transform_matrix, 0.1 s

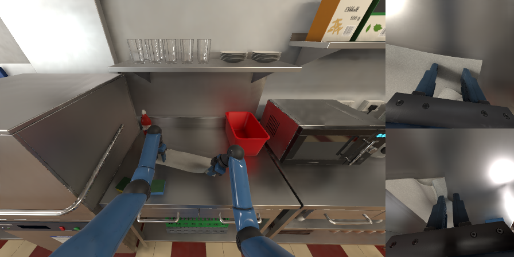R 576 -96 41, 19 42 -89, -96 27 -8, 17. L 693 221 15, 0 0 -100, 26 97 1, 47. Camera 117 0 664, 82 1 -57, 1 -100 0
right matrix: -0.209 -0.959 0.193 0.576 -0.864 0.274 0.423 -0.096 -0.459 -0.079 -0.885 0.041; gripper: 0.017
left matrix: -0.966 0.257 0.004 0.693 0.257 0.966 0.004 0.221 -0.002 0.005 -1.000 0.015; gripper: 0.047

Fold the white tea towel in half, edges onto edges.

right matrix: -0.189 -0.954 0.232 0.588 -0.863 0.274 0.424 -0.104 -0.468 -0.120 -0.876 0.056; gripper: 0.030
left matrix: -0.966 0.258 0.002 0.693 0.258 0.966 0.000 0.221 -0.002 0.001 -1.000 0.013
